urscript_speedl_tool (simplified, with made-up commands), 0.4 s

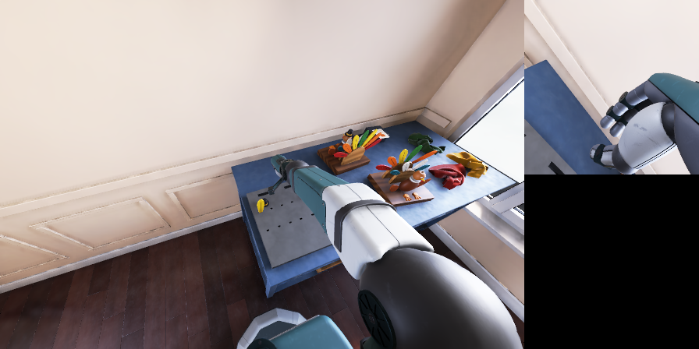R 73 550 468, 15 95 27, -38 -20 90, 23, tips 15 28 124, 21 66 126, 4 66 126. Base. Head 70 50. Camera 855, 0 77 64, 100 0 0

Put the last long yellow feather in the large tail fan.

speedl(in_tool([0.000, 0.000, 0.000, 0.00, 0.00, 0.00]), a=5)
rq_move(194)
set_thumb([0.000, 0.000, 0.000])
set_index([0.000, 0.000, 0.000])
set_middle([0.000, 0.000, 0.000])
set_base([-0.188, 0.000, 0.002])
set_head([0.00, 0.00])
